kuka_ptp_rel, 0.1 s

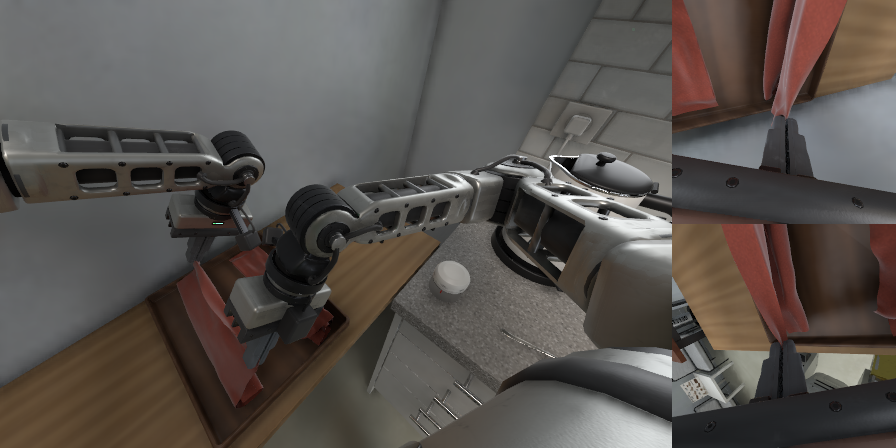R joints 66 34 -80 130 -98 67 -105, 257 26 96, -17 54 -83, 24 -79 -56, 2. L joints 99 6 -113 82 -93 101 -94, 467 99 97, 9 56 -82, -24 81 53, 1. Torso joints 483. Base. Head -22 45. Camera 115 -31 449, 66 -27 -71, -37 -93 0

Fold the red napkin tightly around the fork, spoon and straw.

R: PTP_REL {A1 -0.37, A2 0.86, A3 -0.08, A4 -0.09, A5 0.13, A6 -0.28, A7 -1.05}
R: GRIP(0.0)
L: PTP_REL {A1 -0.46, A2 -0.77, A3 -0.05, A4 -1.11, A5 -0.15, A6 -0.10, A7 -0.21}
L: GRIP(0.0)
